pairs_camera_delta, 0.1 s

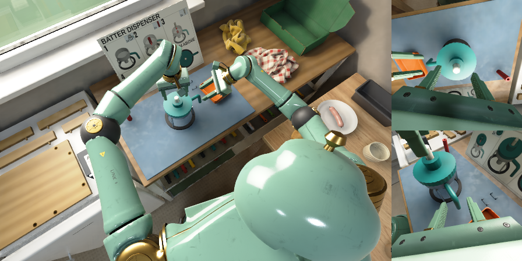R 35 -165 908, -73 37 58, -19 -92 34, 47. L -78 -138 810, 2 39 92, -98 20 -7, 71. Base. Camera 877, -2 -39 -92

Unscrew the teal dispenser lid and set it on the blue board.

R: position x=-11 y=+13 z=+23 rotation rx=+0.3 ry=-0.5 rz=-0.3 | L: position x=+2 y=+11 z=+19 rotation rx=+0.0 ry=+0.0 rz=-0.1 | base forward=+0 left=+0 turn_left=+0.0
